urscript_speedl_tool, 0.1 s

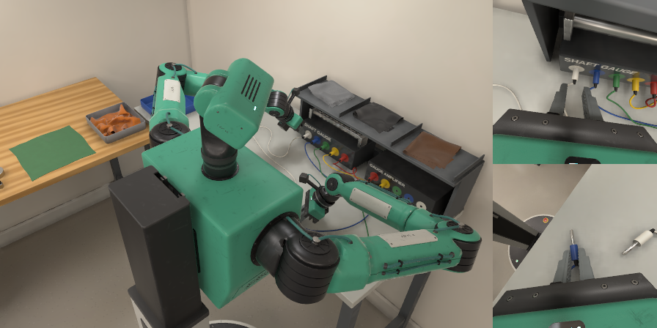R 158 1034 962, -59 80 9, 16 1 99, 12. L 201 959 1363, 47 80 37, 64 -1 -77, 26. Base. Camera 1891, 0 64 77, 100 0 0

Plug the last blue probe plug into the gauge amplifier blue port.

speedl(in_tool([0.000, -0.003, -0.039, -0.03, -0.01, 0.08]), a=5) # right
rq_move(255) # right
speedl(in_tool([0.000, 0.000, 0.000, 0.00, 0.00, 0.00]), a=5) # left
rq_move(194) # left
set_base([0.000, 0.000, 0.00])
